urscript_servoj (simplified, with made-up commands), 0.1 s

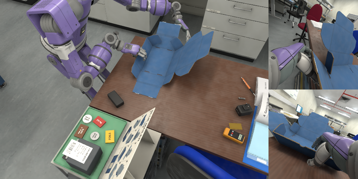R joints 45 15 -85 119 -37 -82 83, 334 118 791, 34 27 -90, 92 9 37, 46, tips 15 16 124, 21 77 126, 4 78 125, -12 78 121. L joints 42 40 8 54 97 -74 -13, 493 379 773, -4 -86 -52, -98 -7 18, 96, tips 15 12 123, 21 -106 124, 4 -107 125, -13 -107 122. Torso joints 410. Base. Camera 768 -765 1771, -29 52 -80, 90 44 -4
right: servoj([0.7875, 0.2564, -1.4815, 2.0739, -0.6518, -1.4365, 1.4424])
right: rq_move(132)
right: set_thumb([0.015, 0.016, 0.124])
right: set_index([0.021, 0.077, 0.126])
right: set_middle([0.004, 0.078, 0.125])
right: set_ring([-0.012, 0.078, 0.121])
left: servoj([0.7408, 0.7064, 0.1328, 0.9338, 1.6902, -1.2913, -0.2337])
left: rq_move(0)
left: set_thumb([0.015, 0.012, 0.123])
left: set_index([0.021, -0.106, 0.124])
left: set_middle([0.004, -0.107, 0.125])
left: set_ring([-0.013, -0.107, 0.122])
set_torso([0.410])
set_base([0.000, 0.000, 0.0000])

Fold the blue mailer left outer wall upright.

right: servoj([0.7897, 0.2496, -1.4743, 2.0242, -0.6479, -1.3970, 1.4646])
right: rq_move(131)
right: set_middle([0.004, 0.077, 0.125])
left: servoj([0.7398, 0.7063, 0.1333, 0.9339, 1.6908, -1.2914, -0.2341])
left: set_thumb([0.015, 0.012, 0.124])
left: set_ring([-0.012, -0.106, 0.122])
set_base([0.000, 0.000, 0.0002])
